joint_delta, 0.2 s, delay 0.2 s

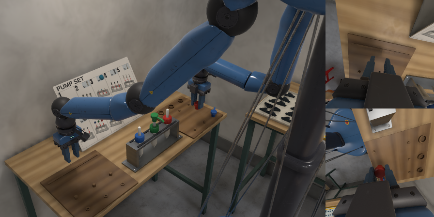R joints -8 -6 106 0 -100 -78, 393 -174 936, 0 -1 -100, 100 -7 0, 30. L joints 20 32 44 0 -76 -20, 573 394 887, 0 0 -100, 0 -100 0, 30. Torso joints 845. Base. Camera -261 859 1710, 53 -64 -55, -76 -65 2

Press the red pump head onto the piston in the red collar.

R456529514505458711490 B500500500
